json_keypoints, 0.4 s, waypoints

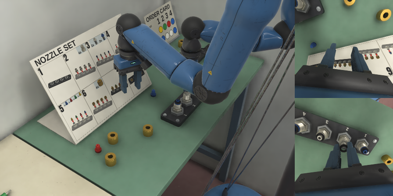R 328 -8 92, 0 0 -100, -50 87 0, 20. L 466 144 123, 0 0 -100, 47 88 0, 40. Base. Camera -109 891 812, 44 -65 -62, -82 -57 1
{"right": {"points": [328.6, -7.7, 212.2, 338.1, -25.4, 92.2, 318.3, 9.2, 92.2]}, "left": {"points": [466.7, 144.1, 242.6, 480.4, 170.7, 122.6, 452.0, 117.6, 122.7]}, "base": [0.0, 0.0, 0.000]}

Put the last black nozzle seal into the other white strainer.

{"right": {"points": [328.9, -7.9, 200.1, 337.3, -23.8, 80.1, 319.7, 7.2, 80.1]}, "left": {"points": [466.8, 144.2, 242.6, 480.5, 170.8, 122.5, 452.1, 117.7, 122.6]}, "base": [-0.1, -0.1, 0.000]}
